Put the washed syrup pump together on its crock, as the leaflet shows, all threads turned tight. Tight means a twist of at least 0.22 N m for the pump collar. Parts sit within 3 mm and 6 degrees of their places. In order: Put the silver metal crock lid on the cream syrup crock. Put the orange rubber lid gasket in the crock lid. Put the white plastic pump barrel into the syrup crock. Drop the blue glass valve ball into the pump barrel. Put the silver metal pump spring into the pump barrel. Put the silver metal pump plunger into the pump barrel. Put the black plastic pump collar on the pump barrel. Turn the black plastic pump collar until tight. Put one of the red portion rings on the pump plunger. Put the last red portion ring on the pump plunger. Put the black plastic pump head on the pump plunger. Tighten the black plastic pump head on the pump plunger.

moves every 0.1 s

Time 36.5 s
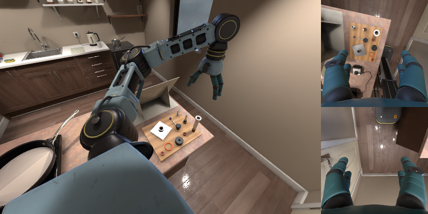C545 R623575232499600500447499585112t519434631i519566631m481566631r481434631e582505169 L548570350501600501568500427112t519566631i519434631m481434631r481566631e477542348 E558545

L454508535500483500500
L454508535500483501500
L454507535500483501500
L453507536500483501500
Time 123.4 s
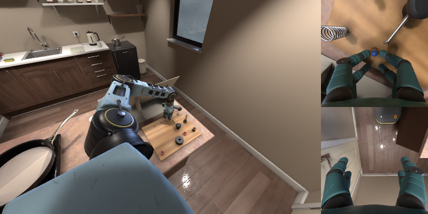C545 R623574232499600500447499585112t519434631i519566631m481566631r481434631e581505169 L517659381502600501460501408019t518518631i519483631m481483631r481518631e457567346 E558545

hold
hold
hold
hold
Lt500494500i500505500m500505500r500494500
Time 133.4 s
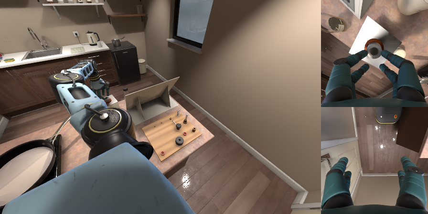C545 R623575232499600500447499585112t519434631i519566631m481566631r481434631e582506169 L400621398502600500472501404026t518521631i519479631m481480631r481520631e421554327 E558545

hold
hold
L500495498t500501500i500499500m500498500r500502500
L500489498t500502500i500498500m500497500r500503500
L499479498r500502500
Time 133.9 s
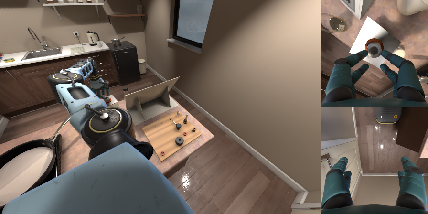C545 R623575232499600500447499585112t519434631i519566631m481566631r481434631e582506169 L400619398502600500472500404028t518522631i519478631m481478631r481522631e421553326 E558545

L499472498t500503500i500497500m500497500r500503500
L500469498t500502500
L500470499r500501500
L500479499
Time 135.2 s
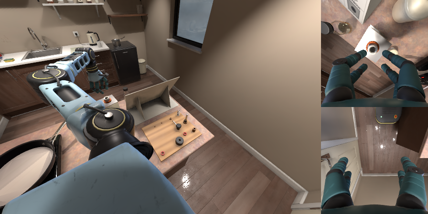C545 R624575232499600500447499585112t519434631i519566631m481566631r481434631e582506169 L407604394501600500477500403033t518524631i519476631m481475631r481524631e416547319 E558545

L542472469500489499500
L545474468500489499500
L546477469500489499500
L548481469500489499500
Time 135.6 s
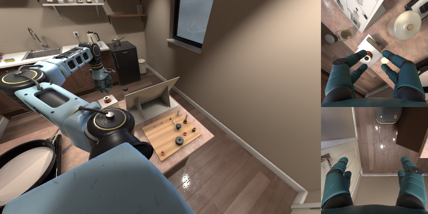C545 R623575232499600500447499585112t519434631i519566631m481566631r481434631e582506169 L420596385500600501489501401033t518524631i519476631m481475631r481524631e411543309 E558545

L549485470499489499500
L550487470499489499500
L552489471499489499500
L553491473499489499500
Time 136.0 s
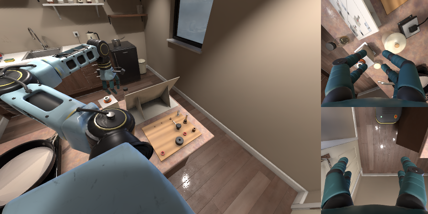C545 R623575232499600500447499585112t519434631i519566631m481566631r481434631e582506169 L434592378500600502499502400033t518524631i519476631m481475631r481524631e409541305 E558545

L554494475499489499500
L555498480499490499500
L556502483499491498500e506502516
L557506486500491498500
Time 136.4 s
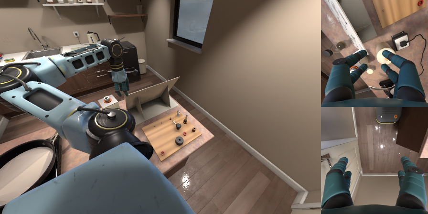C545 R623575233499600500447499585112t519434631i519566631m481566631r481434631e582506169 L453591370500600501512501401033t518524631i519476631m481475631r481524631e410540307 E558545

L557508487500491499500
L558509488500491499500
L559510489500492499500
L558511491500492499500
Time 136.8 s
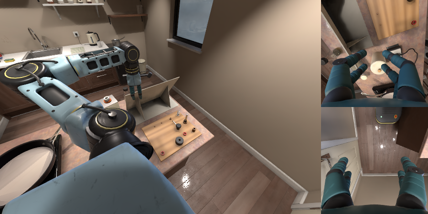C545 R623575232499600500447499585112t519434631i519566631m481566631r481434631e582506169 L472594367500600501522501402033t518524631i519476631m481475631r481524631e414541315 E558545

L555513494500492499500
L552516500500492499500
L550520505500493499500
L548524511500494499500
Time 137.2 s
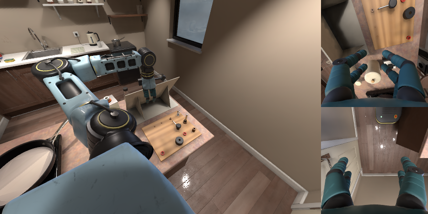C545 R623575232499600500447499585112t519434631i519566631m481566631r481434631e582506169 L489599367500600501530501405033t518524631i519476631m481475631r481524631e422543327 E558545

L547529515500495499500
L545531517501495499500
L544533518501495499500
L545533519501495499500
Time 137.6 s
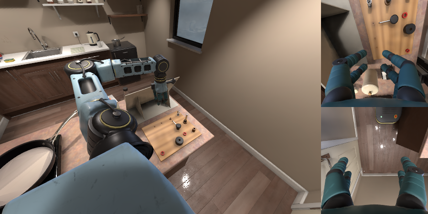C545 R623575232499600500447499585112t519434631i519566631m481566631r481434631e582505169 L503609372500600500536500407033t518524631i519476631m481475631r481524631e434548337 E558545

L545534519501495499500
L546534519501495499500
L545534519501495500500
L543534519502495500500
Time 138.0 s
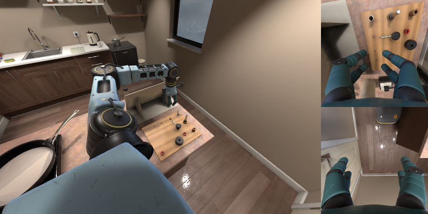C545 R623575232499600500447499585112t519434631i519566631m481566631r481434631e582505169 L518620378500600500541500409033t518524631i519476631m481475631r481524631e448557345 E558545

L539536518502495500500e546521511
L533540516502495499500
L526543514502496499500
L519543512502497499500
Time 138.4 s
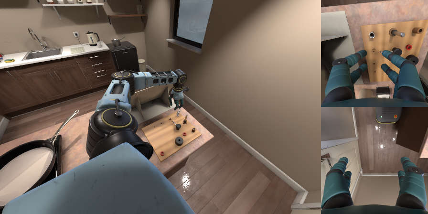C545 R623576232499600500447499585112t519434631i519566631m481566631r481434631e582506169 L529633384500600500546500411033t518524631i519476631m481475631r481524631e461564347 E558545

L513540509501498500500
L508532507501498500500
L504523505
L501514503
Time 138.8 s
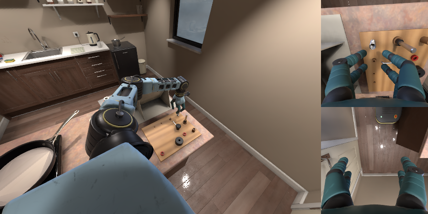C545 R623576232499600500447499585112t519434631i519566631m481566631r481434631e582506168 L533644386500600500548500412033t518524631i519476631m481475631r481524631e469569347 E558545

hold
hold
hold
hold
L500501499
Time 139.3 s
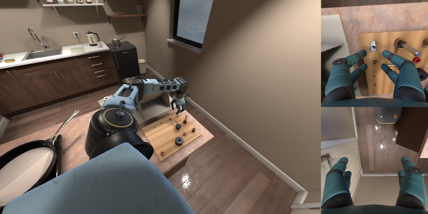C545 R623576232499600500447499585112t519434631i519566631m481566631r481434631e582506169 L533646387500600501548501413033t518524631i519476631m481475631r481524631e469570347 E558545

L500504500t500499500i500502500m500501500r500498500
L500508501501500499500i500501500r500499500
L500511501r500498500
L500513501r500500499
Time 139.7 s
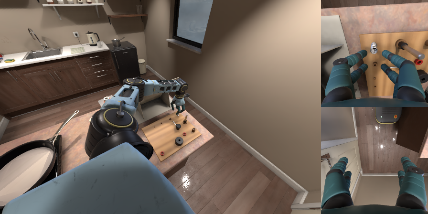C545 R623576232499600500447499585112t519434631i519566631m481566631r481434631e582506169 L534648388501600501548501413031t518524631i519477631m481476631r481523631e470571347 E558545

L499514501i500501500r500499500
L499514500t500499500m500501500
L499512499
L499509499
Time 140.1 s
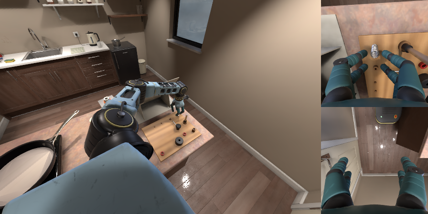C545 R623576232499600500447499585112t519434631i519566631m481566631r481434631e582506168 L534653388501600501548501412029t518523631i519477631m481477631r481522631e472573346 E558545

L499507499
Lr500501500
hold
hold
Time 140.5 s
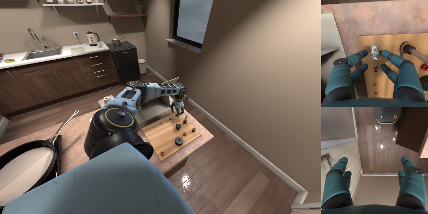C545 R623576232499600500447499585112t519434631i519566631m481566631r481434631e582506169 L534655388501600502548501413029t518523631i519477631m481477631r481523631e472574346 E558545

hold
L499499497r500499500
L499499496t500496499i500506499m500505499r500493498
Lt500498500i500502500m500503500r500497500
Lt500497499i500505499m500504499r500495499
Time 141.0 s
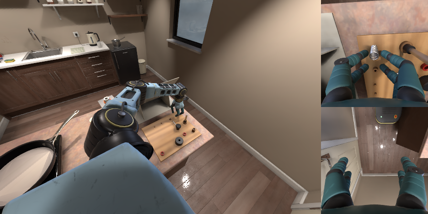C545 R623576232499600500447499585112t519434631i519566631m481566631r481434631e582506169 L534655388501600502548501412024t518520631i519480631m481480630r481519631e472574346 E558545

Lt500501500i500499500m500499500r500501500
Lt500500501m500500501r500501500
Lt500500501i500499501
hold
Lt500495500i500504500m500505500r500496500
Lt500494500i500505500m500506500
Li500505500
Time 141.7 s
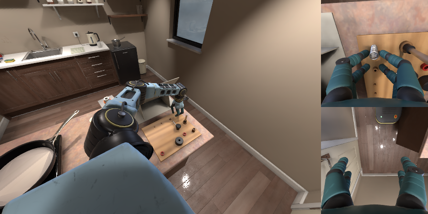C545 R623576232499600500447499585112t519434631i519566631m481566631r481434631e582506169 L533655388501600502548501413018t518517631i519482631m481483631r481518631e472574346 E558545

Lt500494500i500505500m500505500r500496501
Lt500500499i500500499m500505500r500496501
Li500500499m500505500r500496500
Lm500505500r500495500
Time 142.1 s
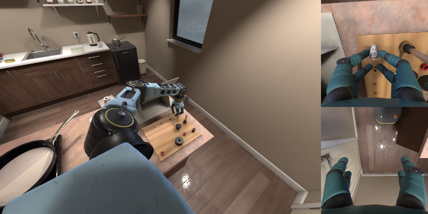C545 R623576232499600500447499585112t519434631i519566631m481566631r481434631e582506169 L533655388501600502548501413017t518516631i519482631m481488631r481513631e472574346 E558545

Lm500505500r500494500
Lm500505500
Lt500501500m500505500r500495500
Lt500499500i500502500m500502499r500498499
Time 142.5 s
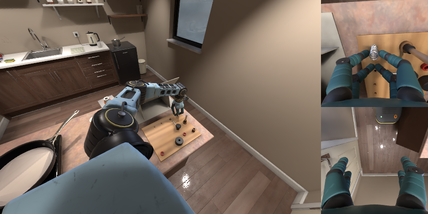C545 R623576232499600500447499585112t519434631i519566631m481566631r481434631e582506169 L533655388501600502548501413018t518516631i519482631m481493631r481508631e472574346 E558545

Lt500496499i500507498m500506497r500494497
L499497498t500494499i500509498m500508496r500492496
L499494498t500495498i500508497
L500491499r500492497
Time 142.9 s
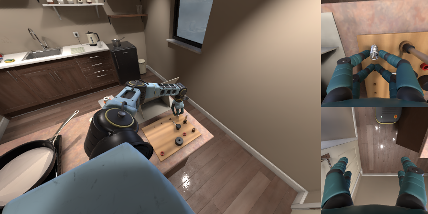C545 R623576232499600500447499585112t519434631i519566631m481566631r481434631e582506169 L533655387501600502548501413015t518515631i519484631m481495631r481507631e471573346 E558545

L500488499
L500485499t500495499i500508498
L499484499
L499488499
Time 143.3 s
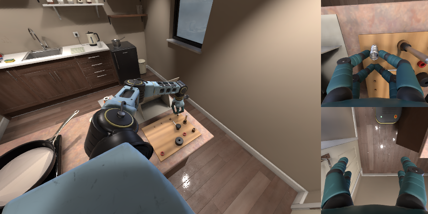C545 R623576232499600500447499585112t519434631i519566631m481566631r481434631e582506169 L533651388501600502548501413015t518515631i519484631m481495631r481507631e470572346 E558545

hold
hold
hold
hold
L500492498
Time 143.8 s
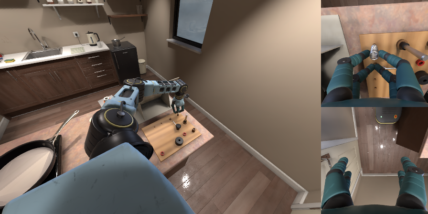C545 R623576232499600500447499585112t519434631i519566631m481566631r481434631e582506169 L533649388501600502548501413015t518515631i519484631m481495631r481507631e470572347 E558545

L499485498
L497473497
L493465496
L489460493500497500500
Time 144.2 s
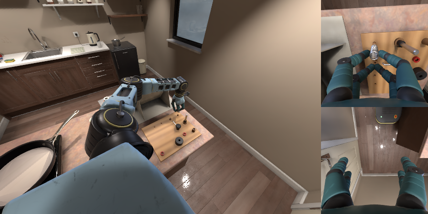C545 R623576232499600500447499585112t519434631i519566631m481566631r481434631e582506168 L533642387501600502548501413015t518515631i519484631m481495631r481507631e467569347 E558545

L484460490500493500500
L480460486499489500500
L476462482499487500500
L473463480499486501500
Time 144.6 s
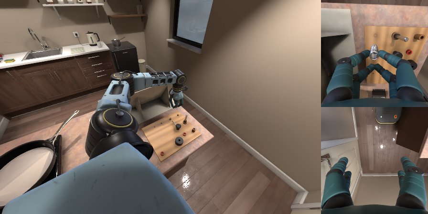C545 R623576232499600500447499585112t519434631i519566631m481566631r481434631e582506169 L527630384502600502556501417015t518515631i519484631m481495631r481507631e458563347 E558545

L471465478499486501500
L470467478499486501500
L469467479499486500500
L469467479499485500500
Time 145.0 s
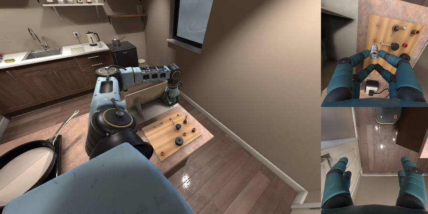C545 R623576232499600500447499585112t519434631i519566631m481566631r481434631e582506169 L518619378501600503568501427015t518515631i519484631m481495631r481507631e447557344 E558545

L469467480499485500500e470485486
L470467480499485500500
L470467479499486501500
L470466479499486501500e474488483
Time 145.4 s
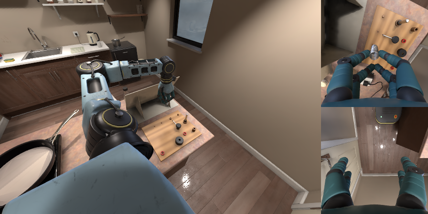C545 R623574232499600500447499585112t519434631i519566631m481566631r481434631e582505169 L508608373501600503579501439015t518515631i519484631m481495631r481507631e437549339 E558545

L470466480499486501500
L470466481499485500500
L469468481498485500500
L468469483498485500500
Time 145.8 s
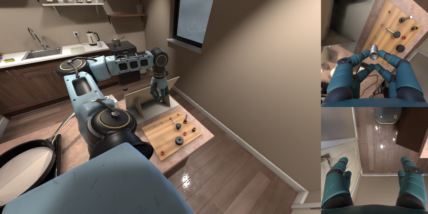C545 R623574232499600500447499585112t519434631i519566631m481566631r481434631e582505169 L499597368501600503588501452015t518515631i519484631m481495631r481507631e428545333 E558545

L466472485499486500500
L462476489499485501500e477494475
L460479492499483501500
L457484496499482501500
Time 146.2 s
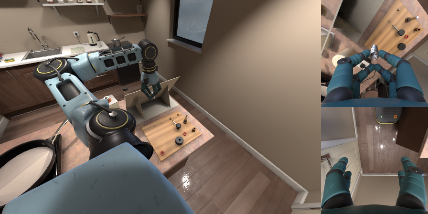C545 R623575232499600500447499585112t519434631i519566631m481566631r481434631e582505169 L487589364500600502594501467015t518515631i519484631m481495631r481507631e420543325 E558545

L455487498499481500500
L454490500500481500500
L453491501500481500500
L452492503500481501500
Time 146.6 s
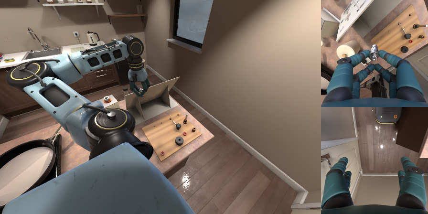C545 R623575232499600500447499585112t519434631i519566631m481566631r481434631e582506169 L473586365500600502599500487015t518515631i519484631m481495631r481507631e414541315 E558545

L452492504500481501500
L452493504500481501500e489499475
L452494504500481500500
L453495505500481500500
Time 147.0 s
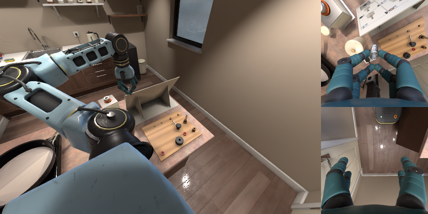C545 R623575232499600500447499585112t519434631i519566631m481566631r481434631e582506169 L458584367500600501600500508015t518515631i519484631m481495631r481507631e410540306 E558545

L455496507500481500500
L455498510500481501500
L455501512500480501500
L456504515500479501500
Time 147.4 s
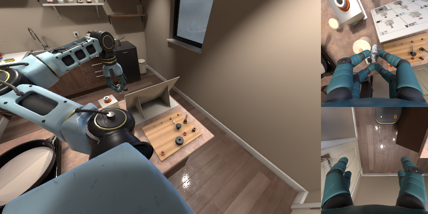C545 R623575232499600500447499585112t519434631i519566631m481566631r481434631e582506169 L445583370500600501596500527015t518515631i519484631m481495631r481507631e408539302 E558545

L457507518500479501500
L458508520501479501500
L458510520501479501500
L460512521501481501500
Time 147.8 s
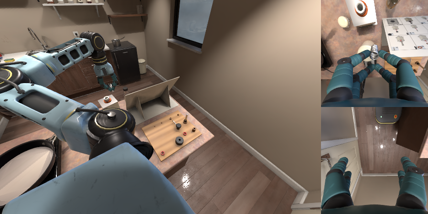C545 R623575232499600500447499585112t519434631i519566631m481566631r481434631e582506169 L429586377500600500586500551015t518515631i519484631m481495631r481507631e409539302 E558545

L462514521501482501500
L467515519501485501500
L472516517501488501500
L479514513501491501500
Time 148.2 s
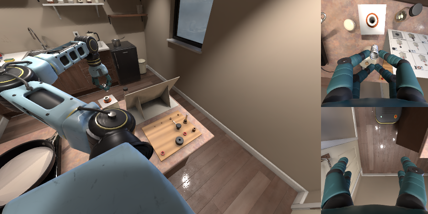C545 R623575232499600500447499585112t519434631i519566631m481566631r481434631e582506169 L418591384499600500576500565015t518515631i519484631m481495631r481507631e410540306 E558545

L485510510501494501500
L491506505
hold
hold
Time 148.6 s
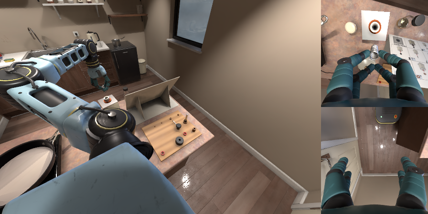C545 R623575232499600500447499585112t519434631i519566631m481566631r481434631e582506169 L414594386499600500572501569015t518515631i519484631m481495631r481507631e411541308 E558545

hold
hold
L497502502
L494505505
L490511509
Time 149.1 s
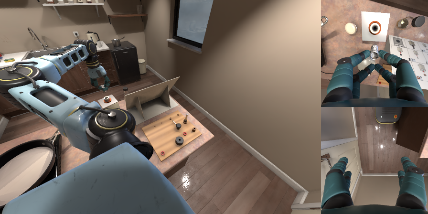C545 R623575232499600500447499585112t519434631i519566631m481566631r481434631e582506169 L413594388499600501572501569015t518515631i519484631m481495631r481507631e411541309 E558545

L487516513
L485519515
L485520515
L486521513
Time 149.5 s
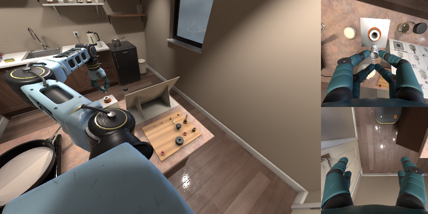C545 R623575232499600500447499585112t519434631i519566631m481566631r481434631e582506169 L410599392499600500572501569015t518515631i519484631m481495631r481507631e413543314 E558545

L488521511
L491522507
L495521504
L497518501
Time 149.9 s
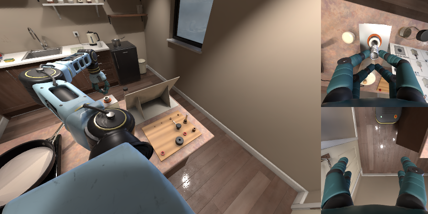C545 R623575232499600500447499585112t519434631i519566631m481566631r481434631e582506169 L406607395499600500572501569015t518515631i519484631m481495631r481507631e415546318 E558545

L498513499
L499508498
hold
hold
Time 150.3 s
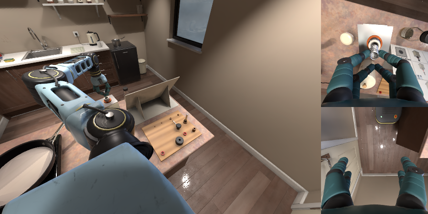C545 R623575232499600500447499585112t519434631i519566631m481566631r481434631e582506169 L406611396499600501572501569015t518515631i519484631m481495631r481507631e415547318 E558545

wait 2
L499500499
L498502500
L498504500
L499505500
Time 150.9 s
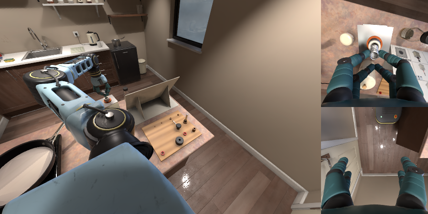C545 R623575232499600500447499585112t519434631i519566631m481566631r481434631e582506169 L406612396499600501572501569015t518515631i519484631m481495631r481507631e415547319 E558545

L499505499
L500506499
L500506498
L500506498
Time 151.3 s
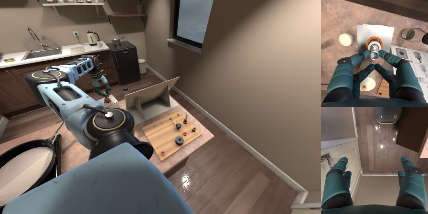C545 R623575232499600500447499585112t519434631i519566631m481566631r481434631e582506169 L405614396499600501572501569015t518515631i519484631m481495631r481507631e416548319 E558545

L499506498
L499506499
L499506499
L499506499
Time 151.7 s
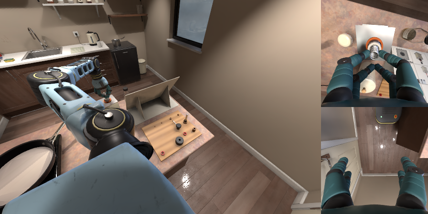C545 R623575232499600500447499585112t519434631i519566631m481566631r481434631e582506169 L405616396499600501572501569014t518515631i519484631m481495631r481507631e416549320 E558545

L499506498
L499506498
L500506498
L500506498
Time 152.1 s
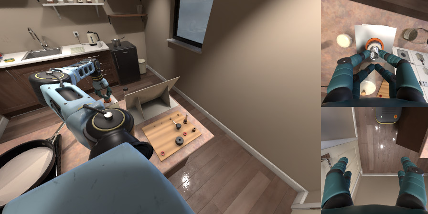C545 R623575232499600500447499585112t519434631i519566631m481566631r481434631e582506169 L405619396499600501572501569014t518515631i519484631m481495631r481507631e416549320 E558545

L500505498
L500503499
hold
hold
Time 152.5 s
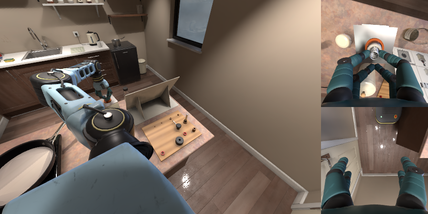C545 R623575232499600500447499585112t519434631i519566631m481566631r481434631e582506169 L405620396499600501572501569014t518515631i519484631m481495631r481507631e416550320 E558545

hold
Lt500497499i500506498m500506498r500494498
Lt500499499i500502499m500502499r500498499
Lt500501500i500499500m500499500r500501500
Lt500503500i500497500m500497500r500503500
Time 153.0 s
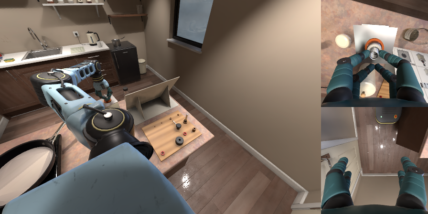C545 R623575232499600500447499585112t519434631i519566631m481566631r481434631e582506169 L405620396499600501572501569017t518516631i519483631m481493631r481508631e416550320 E558545

Lt500505500i500495500m500495500r500505500
Lt500511500i500490500m500484500r500515500
Lt500506500i500494500
Lt500502500i500498500
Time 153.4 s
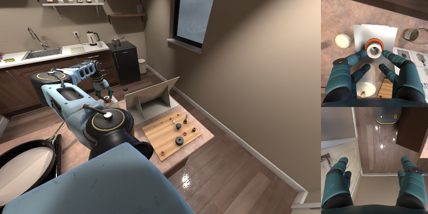C545 R623575232499600500447499585112t519434631i519566631m481566631r481434631e582506169 L405620396498600501572501569033t518525631i519475631m481481631r481520631e416550320 E558545

hold
Lt500499500
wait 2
L500494498
L500489498t500499500i500502500m500502500r500498500
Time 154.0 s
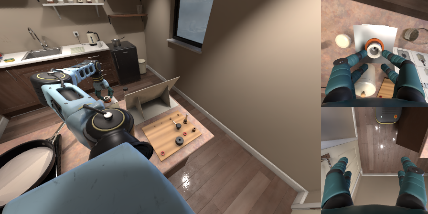C545 R623575232499600500447499585112t519434631i519566631m481566631r481434631e582506169 L405620396499600501572501569030t518523631i519477631m481477631r481523631e416550320 E558545

L500480498i500501500m500501500r500499500
L500473498i500502500
L500469498i500501500
L500469498
